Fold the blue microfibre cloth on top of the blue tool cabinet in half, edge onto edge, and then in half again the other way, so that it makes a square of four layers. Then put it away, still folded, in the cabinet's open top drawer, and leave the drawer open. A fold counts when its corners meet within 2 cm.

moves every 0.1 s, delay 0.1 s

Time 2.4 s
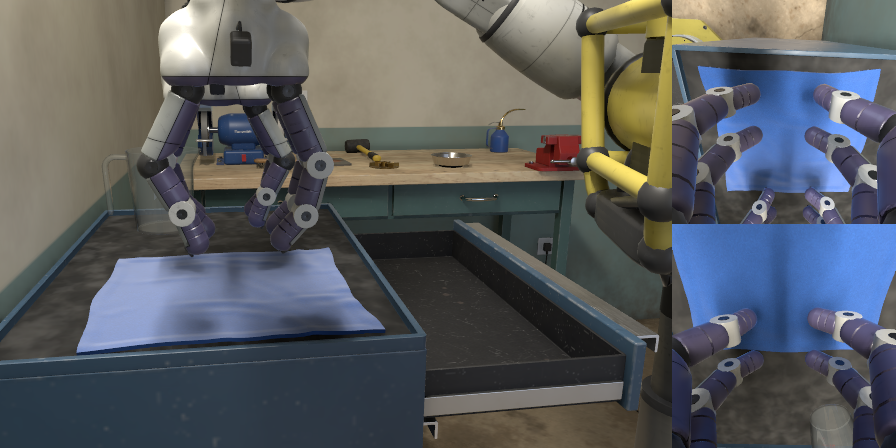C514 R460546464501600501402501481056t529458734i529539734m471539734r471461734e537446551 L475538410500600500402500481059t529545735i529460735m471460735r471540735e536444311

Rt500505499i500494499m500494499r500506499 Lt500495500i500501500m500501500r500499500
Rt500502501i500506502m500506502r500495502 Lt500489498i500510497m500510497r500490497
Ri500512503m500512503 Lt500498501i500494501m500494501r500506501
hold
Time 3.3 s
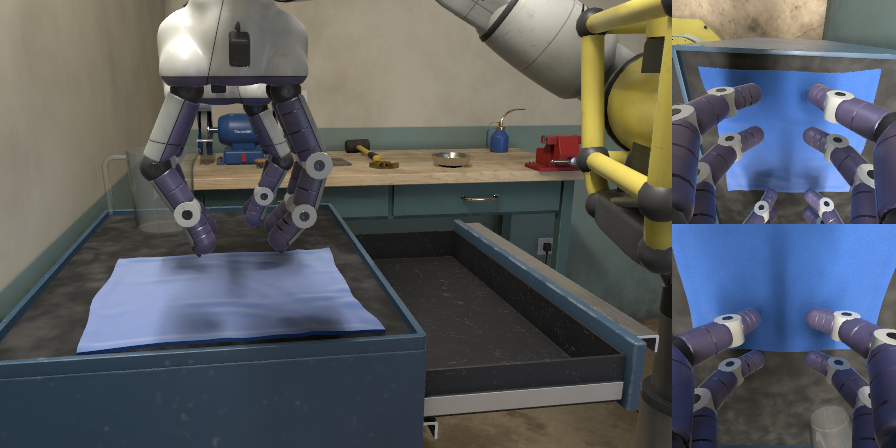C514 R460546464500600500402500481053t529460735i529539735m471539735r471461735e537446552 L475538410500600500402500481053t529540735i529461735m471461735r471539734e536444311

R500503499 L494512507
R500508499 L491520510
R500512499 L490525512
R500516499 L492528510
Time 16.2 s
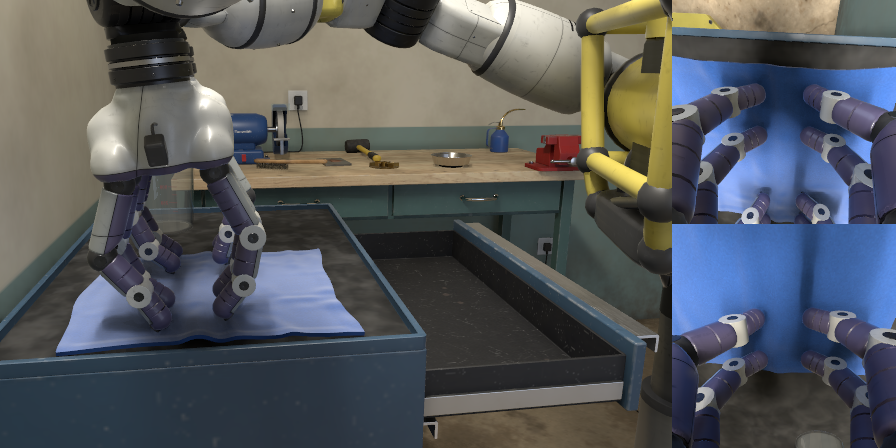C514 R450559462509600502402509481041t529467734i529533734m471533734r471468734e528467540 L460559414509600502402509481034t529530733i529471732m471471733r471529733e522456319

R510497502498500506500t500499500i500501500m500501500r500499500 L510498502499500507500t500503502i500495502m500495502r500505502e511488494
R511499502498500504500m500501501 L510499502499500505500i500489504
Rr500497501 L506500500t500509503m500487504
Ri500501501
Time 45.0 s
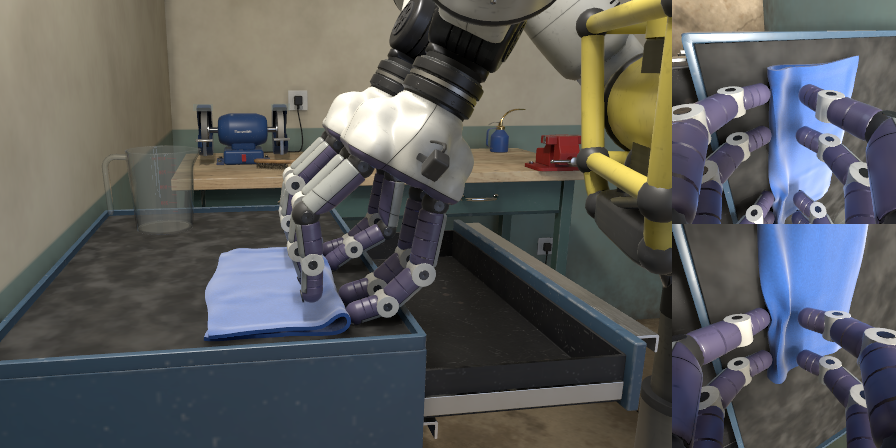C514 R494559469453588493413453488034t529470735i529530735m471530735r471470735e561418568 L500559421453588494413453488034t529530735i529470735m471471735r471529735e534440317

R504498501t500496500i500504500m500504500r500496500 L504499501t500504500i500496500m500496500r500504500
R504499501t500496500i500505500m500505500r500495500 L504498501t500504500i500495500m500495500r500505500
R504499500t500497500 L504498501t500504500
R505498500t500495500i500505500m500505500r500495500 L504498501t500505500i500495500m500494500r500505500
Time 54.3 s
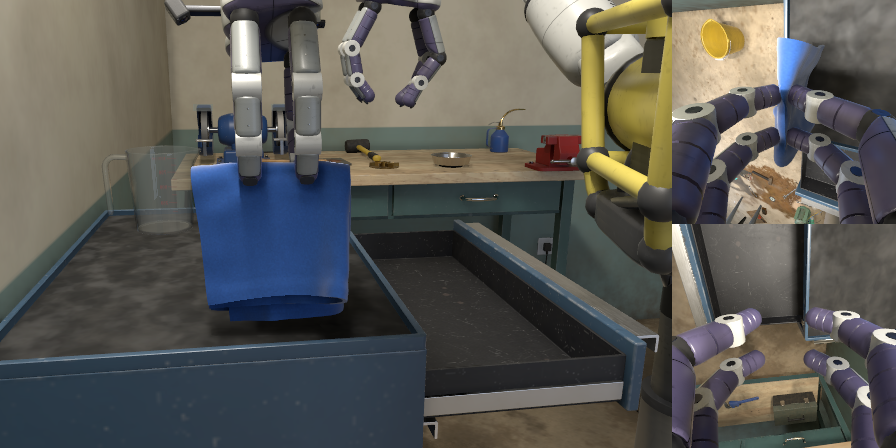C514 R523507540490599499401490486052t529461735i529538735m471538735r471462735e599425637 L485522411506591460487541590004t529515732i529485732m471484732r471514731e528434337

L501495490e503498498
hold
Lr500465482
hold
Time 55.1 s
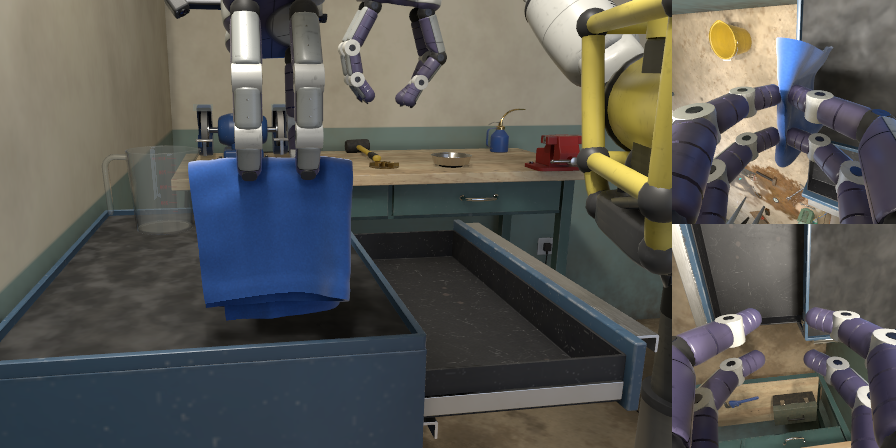C514 R523507540490599499401490486052t529461735i529538735m471538735r471462735e599425637 L485523410506590458487543589004t529515732i529485732m471484732r471514731e527434339

L497522520499500500500
L498521522
L498520525500500500500e489504523
L496518528e489503526
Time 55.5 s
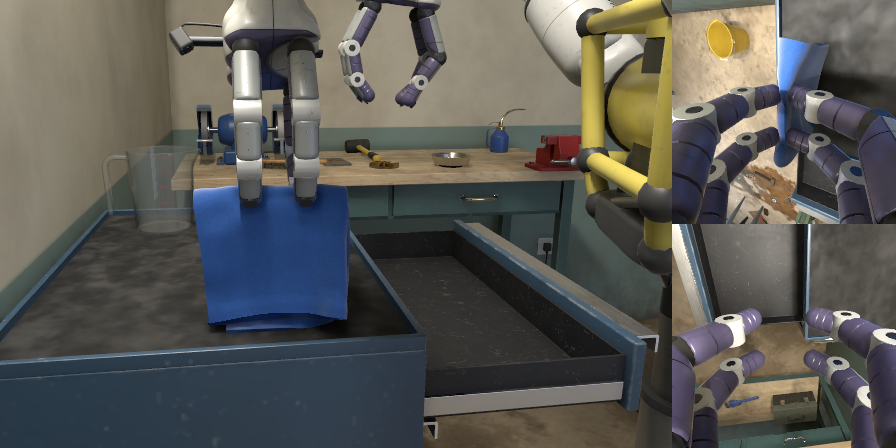C514 R523507540490599499401490486052t529461735i529538735m471538735r471462735e599425637 L484532419506590456487544589004t529515732i529485732m471484732r471514731e521436348

L495515531500500500500e488504529
L495513534e489504532
L496513535e490505533
L496515535500501501500e490506533
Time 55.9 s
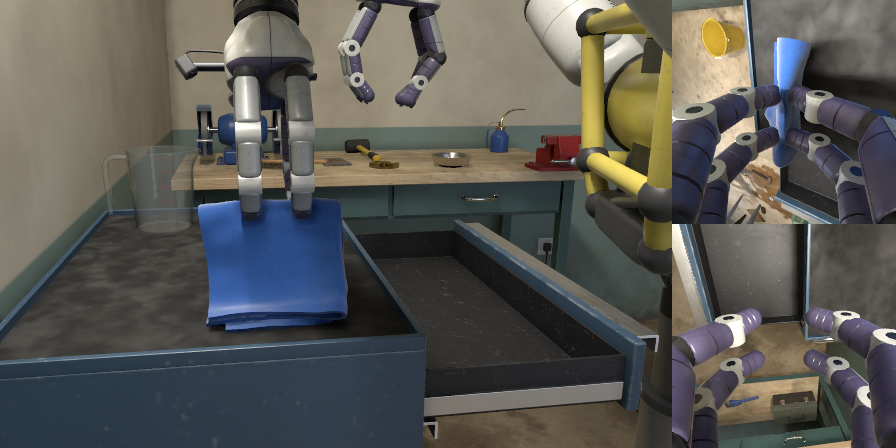C514 R523507540490599499401490486052t529461735i529538735m471538735r471462735e599425637 L482538433507589455487545588004t529515732i529485732m471484732r471514731e516438363

L495516534e490508532
L495519534500500501500e490510532
L495521532e491511531
L496522530e491512529
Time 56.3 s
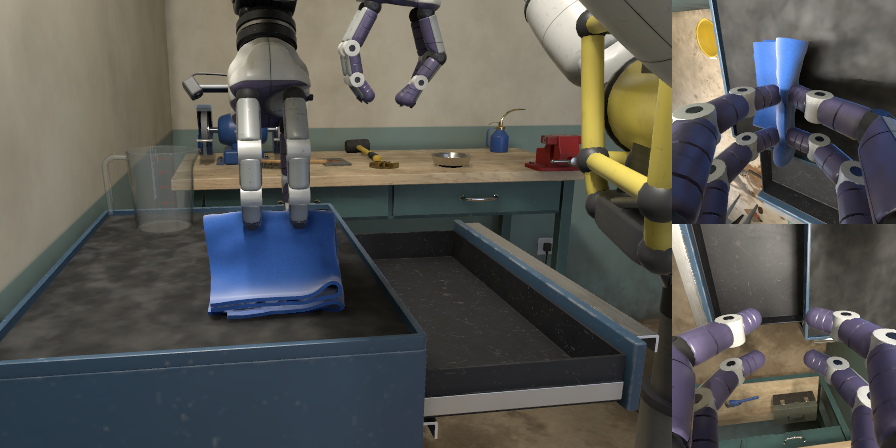C514 R523507540490599499401490486052t529461735i529538735m471538735r471462735e599425637 L480546447507588454487547587004t529515732i529485732m471484732r471514731e511443378

L497522527500501501500e492513526
L497521525e494512525
L496518523e495511522
L497514519e496509518
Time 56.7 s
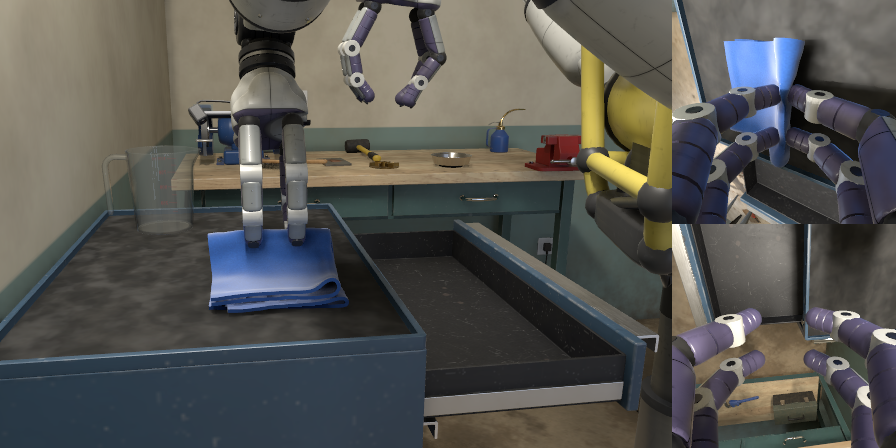C514 R523507540490599499401490486052t529461735i529538735m471538735r471462735e599425637 L478555458507588453487548587004t529515732i529485732m471484732r471514731e508449390

L498511515500500501500e498507514
L499508509e499504508
Le500501501
hold
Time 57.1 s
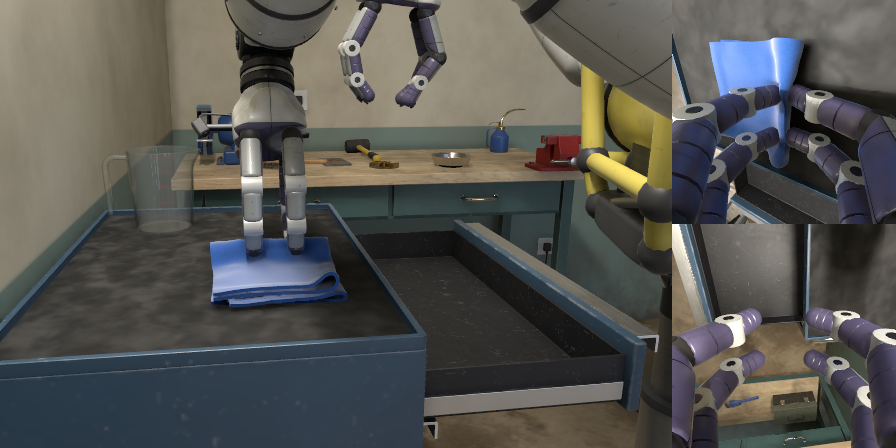C514 R523507540490599499401490486052t529461735i529538735m471538735r471462735e599425637 L478558463507588452487548587004t529515731i529485732m471484732r471514731e508451395

hold
L500500500501500500500
L500500500t500482492i500529485m500531485r500472486
Lt500495498i500511495m500513495r500490496
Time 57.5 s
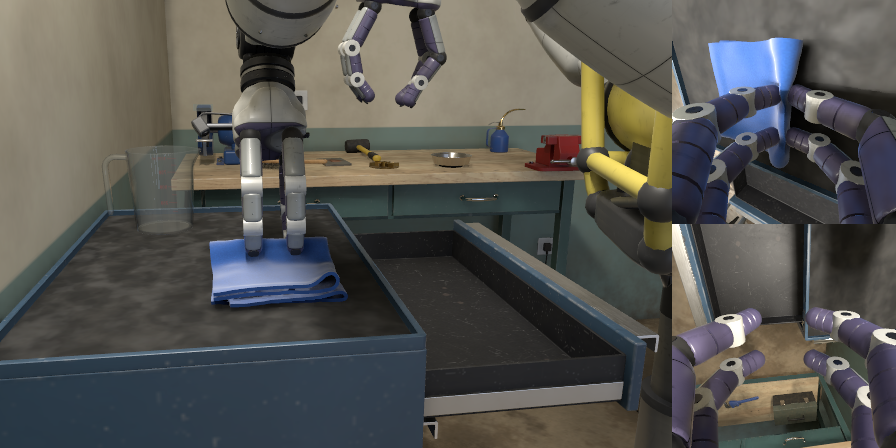C514 R523507540490599499401490486052t529461735i529538735m471538735r471462735e599425637 L478558463507588453487547587004t529515732i529485732m471484733r471514731e508451394

Lt500507502i500494501m500495501r500507502
Lt500510503i500489502m500491502r500512503
Lt500511503i500488503m500490502r500512503
Li500492502r500509502
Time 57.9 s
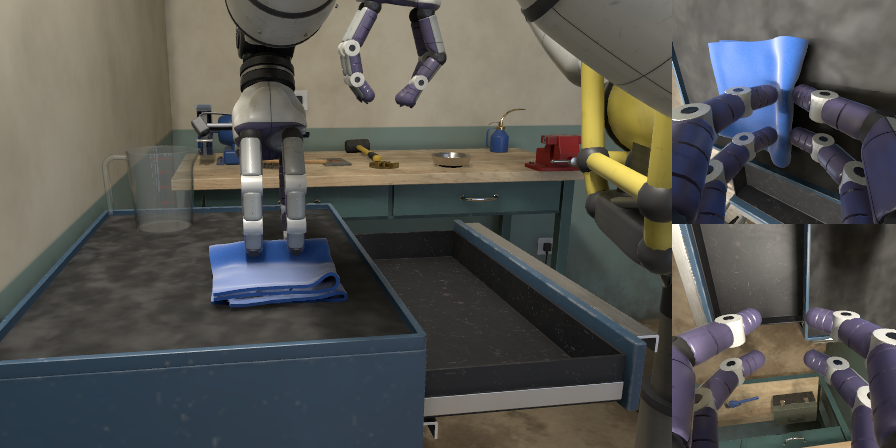C514 R523507540490599499401490486052t529461735i529538735m471538735r471462735e599425637 L478558463507588453487547587024t529525735i529476734m471476734r471524734e508451394

Lt500501500i500498500m500498500r500502500
Lt500501500i500498500m500498500r500502500
L499500501t500503500i500497500m500497500r500503500
L499499503t500502500i500498500m500498500r500502500
L500498505t500506500i500494500m500493500r500506500
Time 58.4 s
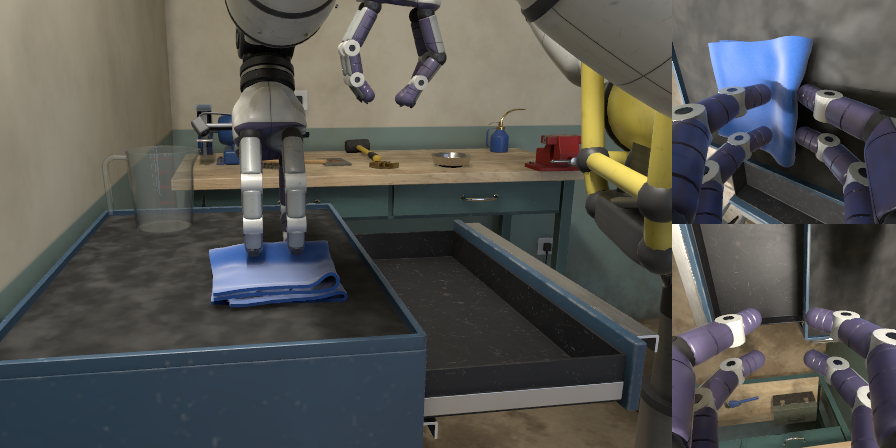C514 R523507540490599499401490486052t529461735i529538735m471538735r471462735e599425637 L478558463507588453487547587032t529529735i529471735m471472735r471529735e508451395

L500498505t500501500i500498500m500498500r500501500
L499499505t500508500i500491500m500491500r500508500
L499499504t500501500i500498500m500498500r500502500
L499499504t500510500i500490500m500490500r500510500
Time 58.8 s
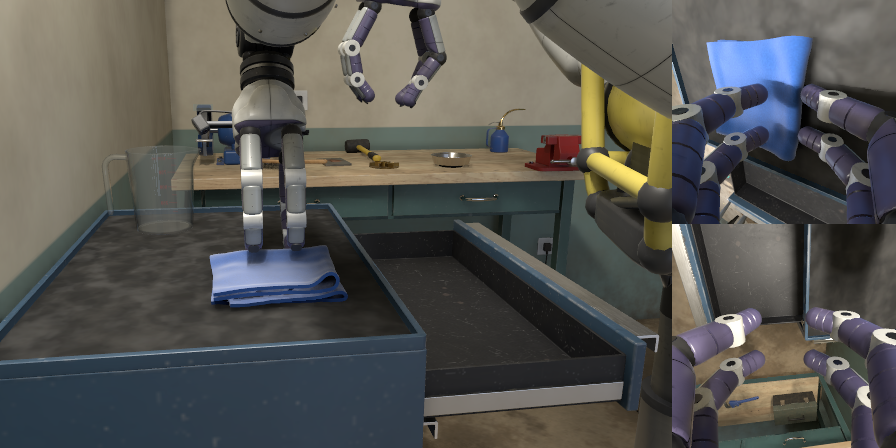C514 R523507540490599499401490486052t529461735i529538735m471538735r471462735e599425637 L477557465507588453487547587044t529535735i529465735m471465735r471534735e508451397

L499498505
L499492505502500500500
L500483503504501501500
L500475501508500501500
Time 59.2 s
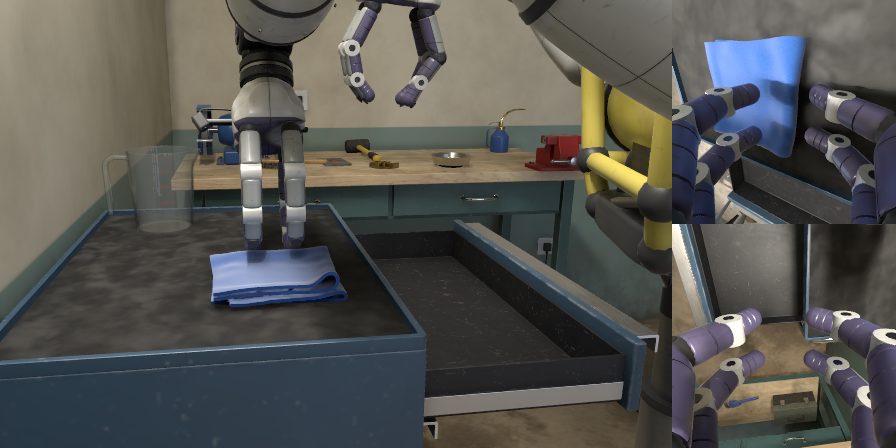C514 R523507540490599499401490486052t529461735i529538735m471538735r471462735e599425637 L477555467507589455487546588059t529543735i529458735m471458735r471542735e508450396

L501473499512500501500
L500475492515500502500e507484450
L501480483517500502500e508487436
L503483472519499502500e515485422
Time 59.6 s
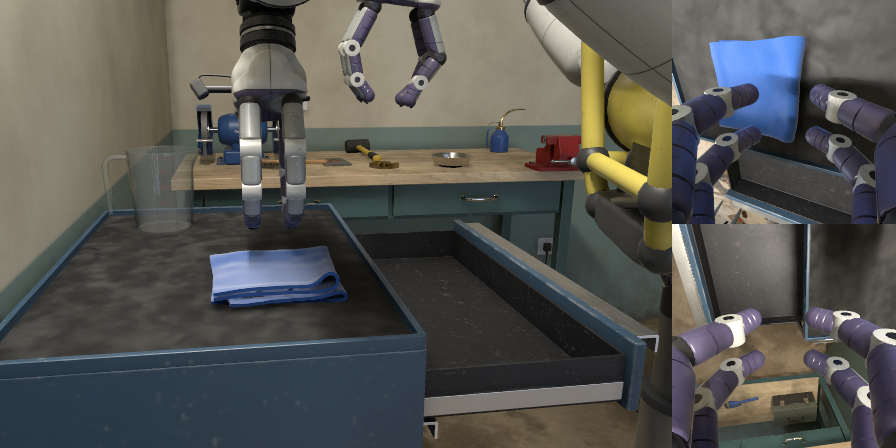C514 R523508540490599499401490486052t529461735i529538735m471538735r471462735e599426638 L477545466503595470486530595060t529543735i529457735m471457735r471543735e511443377

L505487463520499501500e525481415
L505492466518499500500e525487424
L505495474513500500500
L502499484507500500500
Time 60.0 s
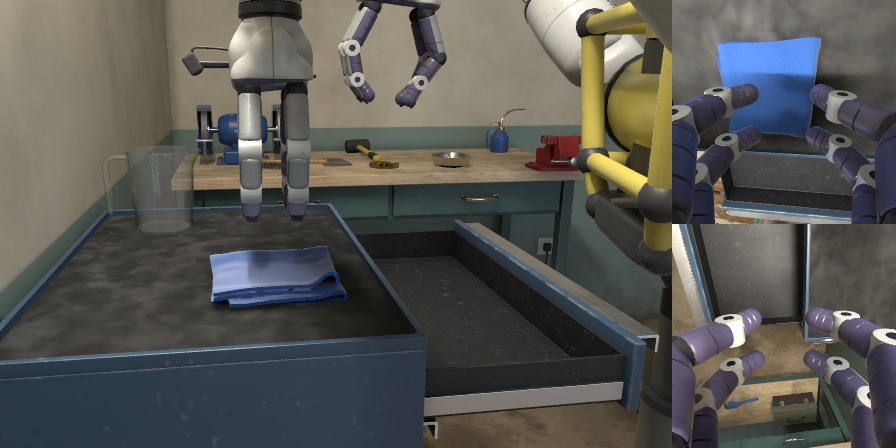C514 R523507540489599498402489486052t529461735i529538735m471538735r471462735e599426638 L479540454500600496486504599060t529543735i529457735m471457735r471543735e520438346

hold
hold
L500500501
Rt500499500i500502500m500502500r500498500
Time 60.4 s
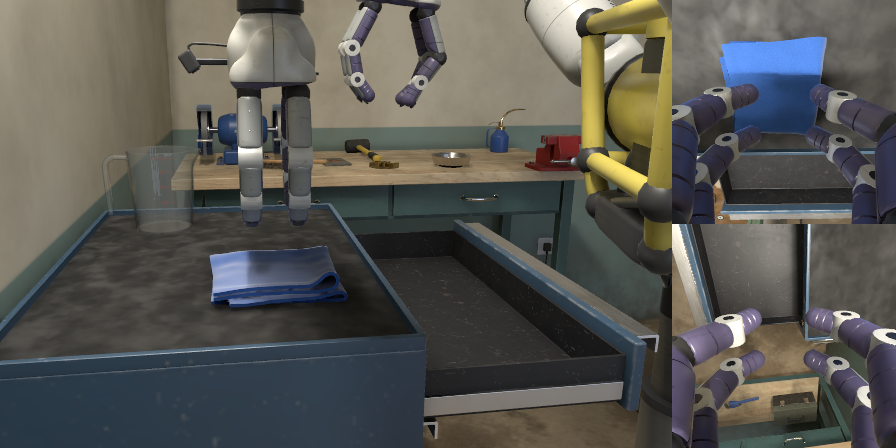C514 R523507540490599499401490486052t529461735i529538735m471538735r471462735e599425637 L479540452500600500486500599060t529543735i529457735m471457735r471543735e521439343

R496502494t500487500i500514500m500514500r500486500 L499500494500496499500
R491506486500499499500t500475500i500525500m500525500r500475500 L498499488500490499500
R484510475501499498500t500476499i500524499m500524499r500476499e476494478 L496499480500483500500
R479514467501499498500e470492469 L495500474500478500500
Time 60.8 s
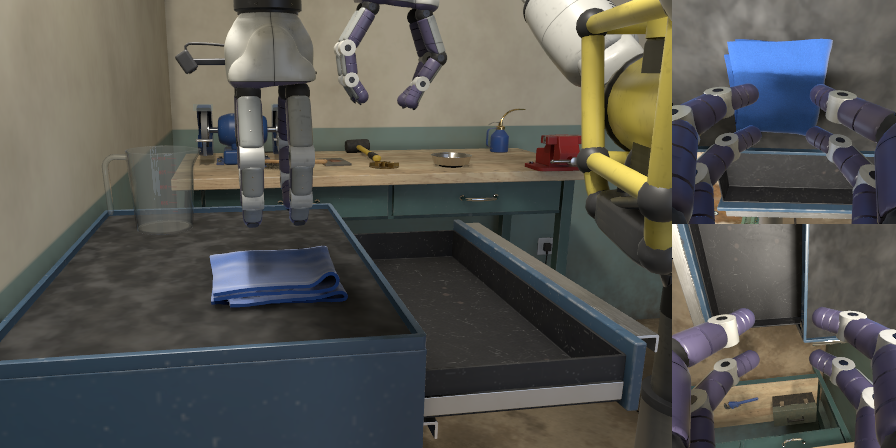C514 R521509536491600499401491486088t529443735i529556735m471556735r471444736e594424632 L479540449500600500476500597060t529543735i529457735m471457735r471543735e523439340

R476516461500499498500t500495500i500506500e466493464 L494499471500475500500
R474518459500499499500e464497463 L494499471500474500500
R473519459500499499500e464499462 L494500474500475500500
R473520458499499499500e464502461 L494501475499475500500
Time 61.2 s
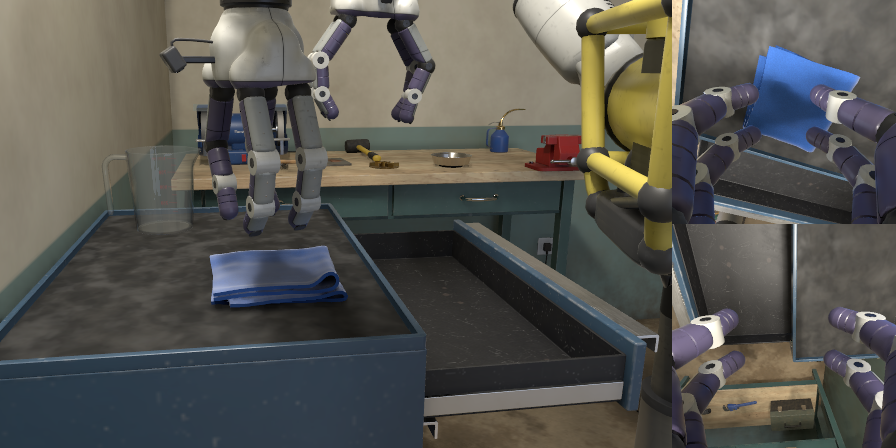C514 R510516520495600500401495484107t529434735i529566735m471566734r471434735e578422615 L476540437500600500442500582060t529543735i529457735m471457735r471543735e528437331

R472519458499500499500e466505461 L494501477499476500500
R472519460499500499500e467508461 L494502479499477500500
R472519460499500499500e468510461 L494504480500478500500e502510483
R472519459499500499500e469512460 L493506481500479500500e499513483
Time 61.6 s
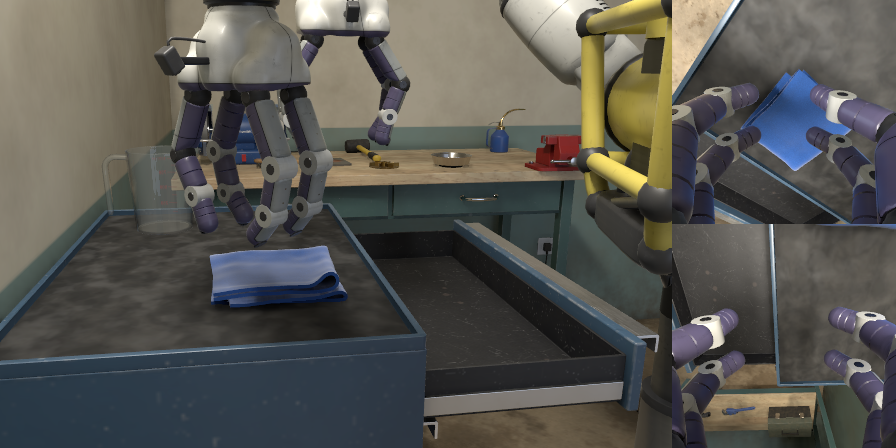C514 R499524503500600501401500484107t529434735i529566735m471566734r471434735e562426597 L474540427501600500417500556060t529543735i529457735m471457735r471543735e532437325

R471520458500500499500e470514459 L492509480499478500500e501509486
R472521461500500499500e472516459 L493508483499479500500e499512487
R473523463499500500500e474518461 L494509486500479500500e498514487
R473527463499500500500e477520463 L493512486500479501500e500508491
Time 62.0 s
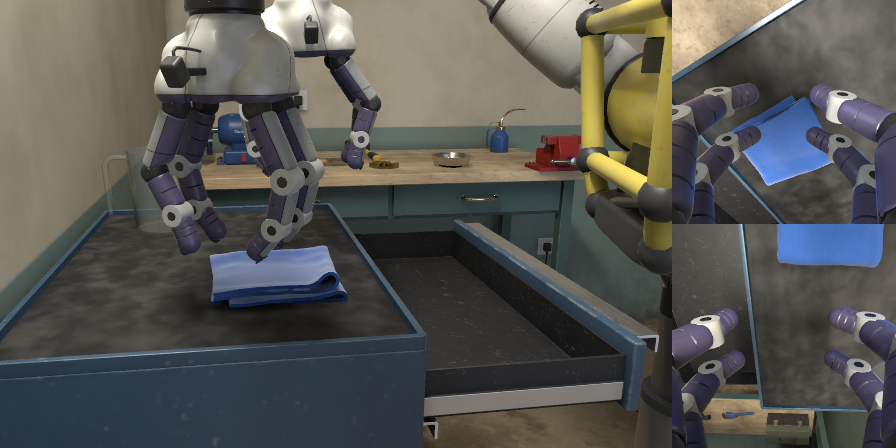C514 R487532486505600502401506484107t529434735i529566735m471566734r471434735e548434578 L471543420501600500403501526060t529543735i529457735m471457735r471543735e531442319

R475530465e479520465 L494515489499480501500e498508493
R479532469e482519470 L495516492499482501500e494514493
R483531476e487517478 L496519495499485501500e493513496
R487529483e491513486 L496521496498489502500
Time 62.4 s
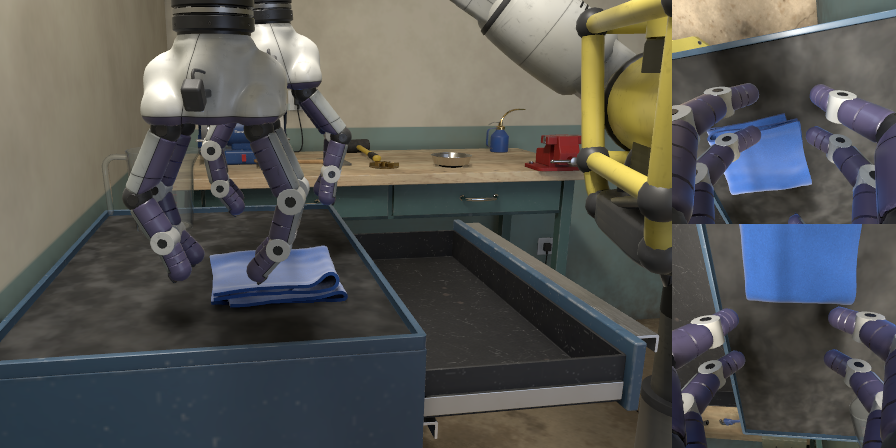C514 R478545472507600502402508484107t529434735i529566735m471566734r471434735e539443563 L468550415500600500400500496060t529543735i529457735m471457735r471543735e530446317

R491524488 L498519499498491502500e495505503
R493519492 L499515500498494502500e494507501
R496511494 L500509499499497501500e496507499
R499505498 L500504499500499501500
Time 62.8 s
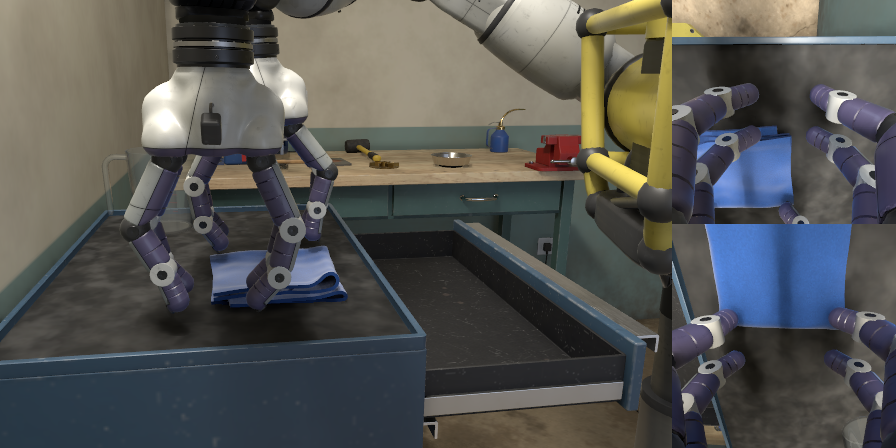C514 R474555467506600502401506484107t529434735i529566735m471566734r471434735e537448559 L467558414498600497401497484060t529543735i529457735m471457735r471543735e527449318

R500500501
hold
hold
hold
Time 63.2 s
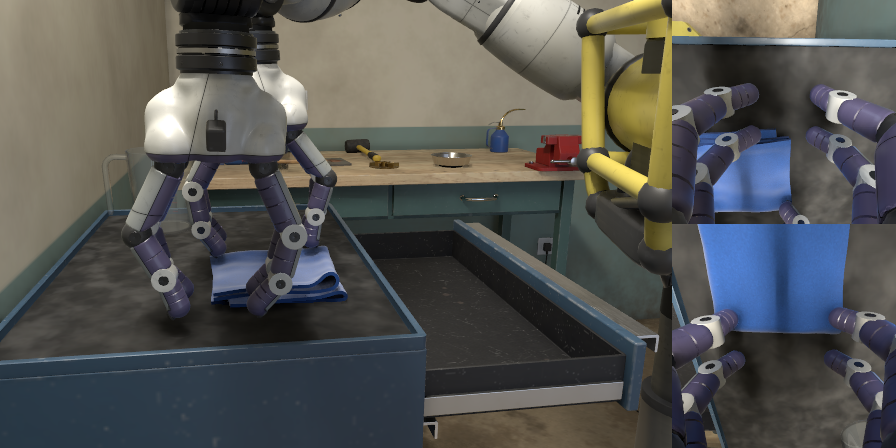C514 R473555466505600501401505484107t529434735i529566735m471566734r471434735e537447559 L467558414497600497401497484060t529543735i529457735m471457735r471543735e528449317

R500504500 L499502502
R500508500 L498504504
R500511500 L497506505499500499500
R500510500 L497507504
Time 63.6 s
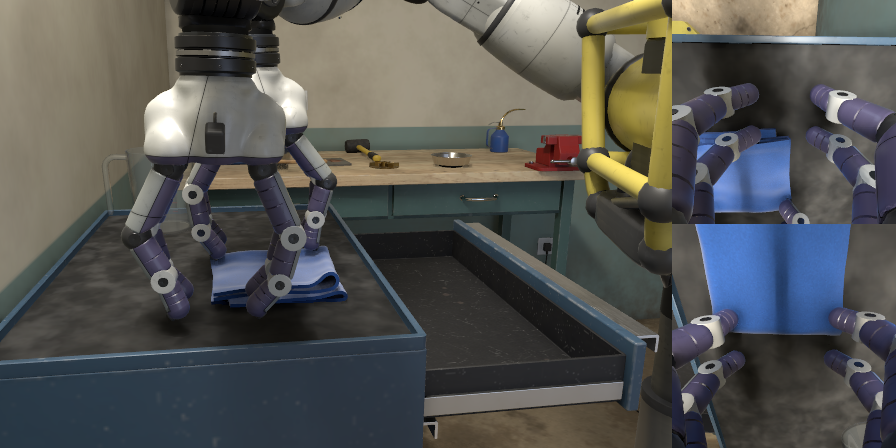C514 R473557466505600501401505484107t529434735i529566735m471566734r471434735e536449559 L467559415498600497401497484060t529543735i529457735m471457735r471543735e526449319

R500508500 L498507504
R500507500 L499506502
L499504501
Rt500501500
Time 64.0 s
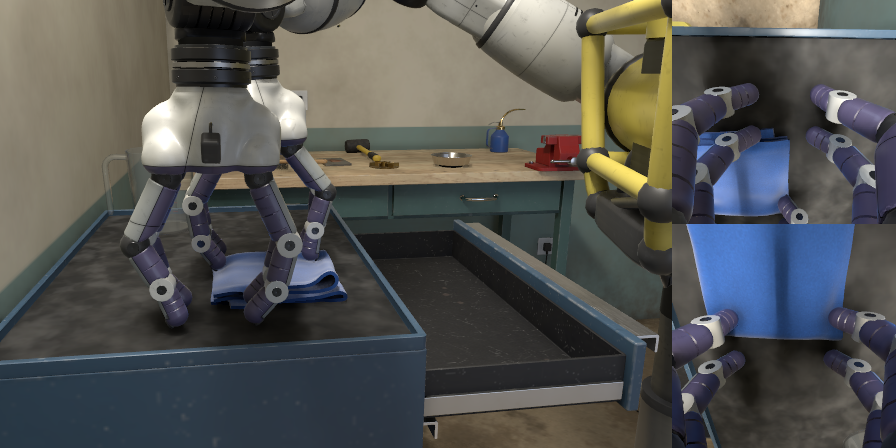C514 R473560466505600501401505484106t529434735i529565735m471566734r471434735e535450560 L466562416499600496401498484060t529543735i529457735m471457735r471543735e525450321

hold
R500502500500499499500
R500501500i500501500
hold
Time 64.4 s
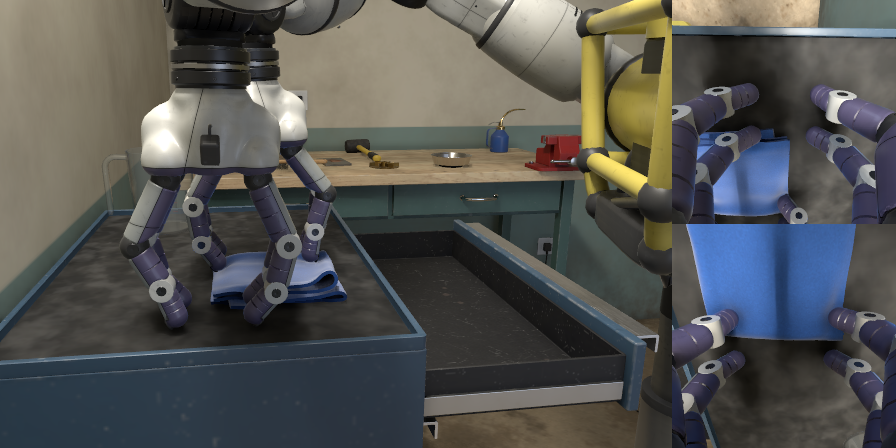C514 R473560466505600501402505483106t529434735i529565735m471566734r471434735e535450560 L466562417499600496401498484060t529543735i529457735m471457735r471543735e525450320

hold
R500502500
L499501500
R500502500 L498501500
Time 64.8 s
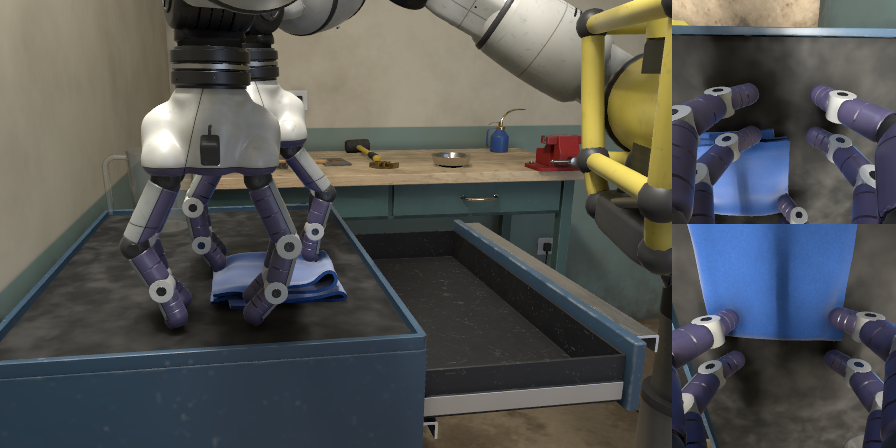C514 R473561466505600501402505483106t529434735i529566735m471566734r471434735e535451560 L466562417499600497401498484060t529543735i529457735m471457735r471543735e525450320

L497501501
L496501501
L495501501
Ri500501500 L495501501
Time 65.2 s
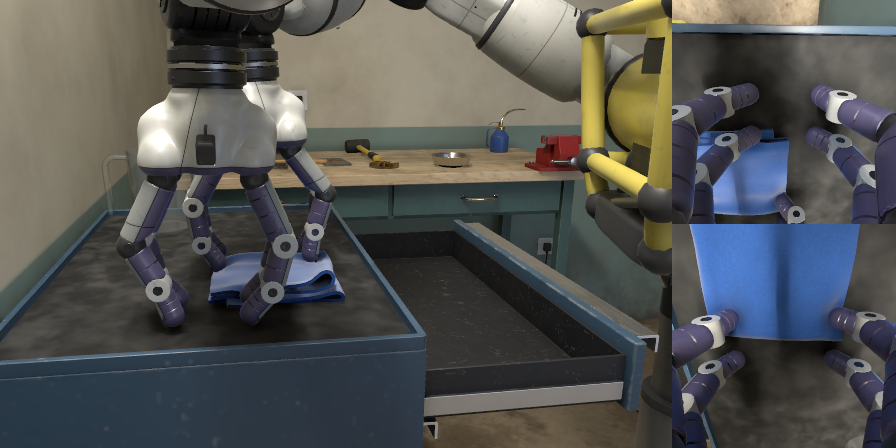C514 R473561466505600501402505483106t529434735i529566735m471566734r471434735e535450560 L464562417499600496401498484060t529543735i529457735m471457735r471543735e524451321

L495501501
hold
hold
hold
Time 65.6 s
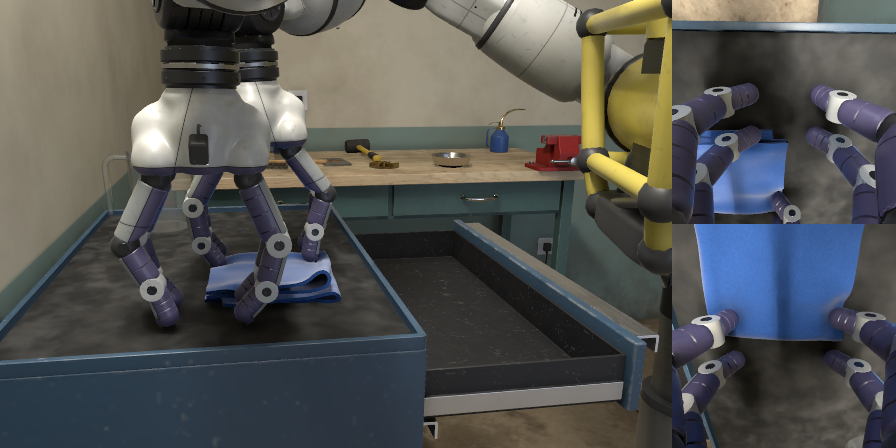C514 R473561466505600501402505483106t529434735i529566734m471566734r471434735e535450560 L463562417499600496401498484060t529543735i529457735m471457735r471543735e523451322

L501501500
L502501499
L503501499
Rt500499500 L504501498
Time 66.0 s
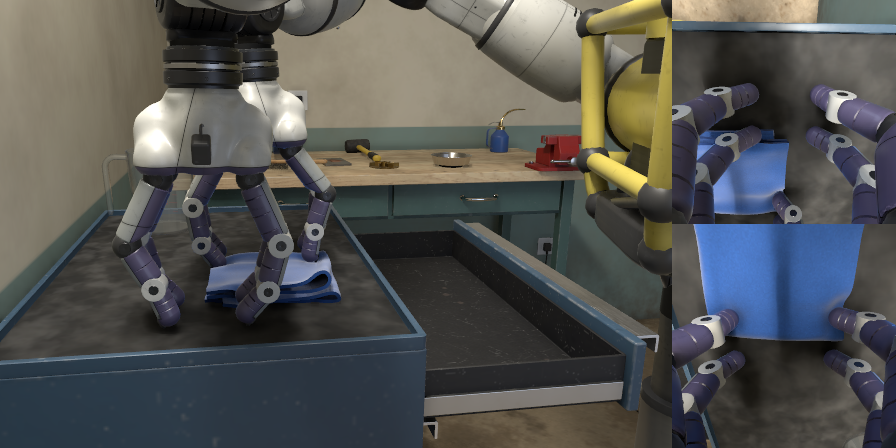C514 R473561466505600501402505483106t529434735i529566734m471566734r471434734e535451560 L464562417498600496401498484060t529543735i529457735m471458734r471543735e524451321

L504501498m500499500
R500500500 L504500498
R500494500 L504496494m500498500
R500487500e504492498 L503491489
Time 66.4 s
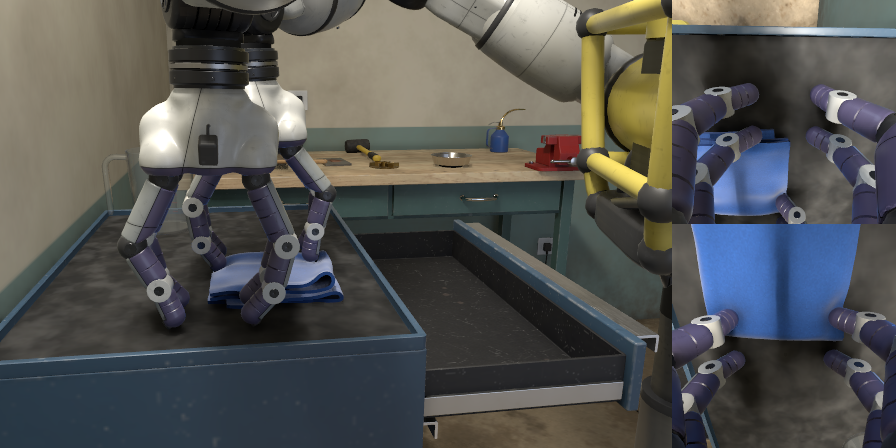C514 R473560466505600501402505483107t529434735i529566734m471566734r471434735e535450560 L466561416498600496401498484060t529543735i529457735m471458734r471543735e525450320

R501482499500499501500 L502487484501500500500
R501479499500498503500t500506500i500494500m500494500r500506500 L502486482502500499500
R501479499500493504500t500512500i500488500m500488500r500512500 L505487478502500498500
R501478498499488503500t500512500i500488500m500488500r500512500 L508487476502500497500
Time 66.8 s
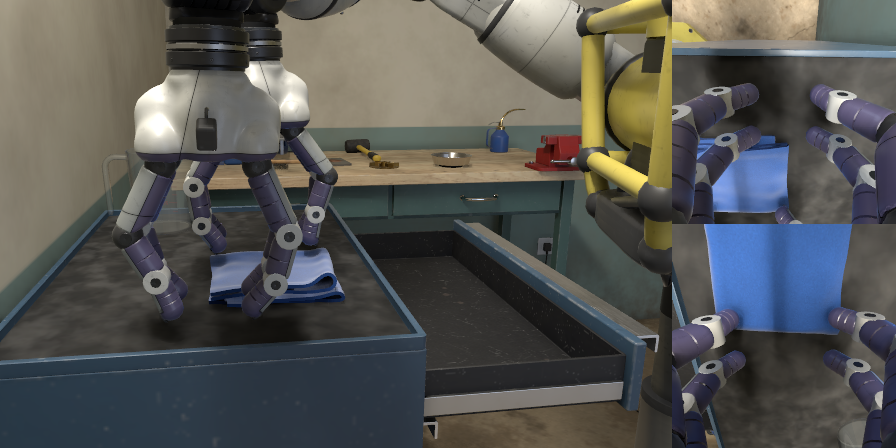C514 R473551466502600500402502478096t529440735i529561735m471561734r471439735e538445561 L467556408499600499401499484060t529543735i529457735m471457734r471543735e530451311

R502483495500484502500t500512500i500488500m500488500r500512500e503496501 L511490480e516501481
R502488493500482500500t500512500i500488500m500488500r500512500e501499496 L512494484
R504493490500481499500t500512500i500488500m500488500r500512500 L513496489e509503488
R503495489500482499500t500512500i500488500m500488500r500512500 L511497491e505508488
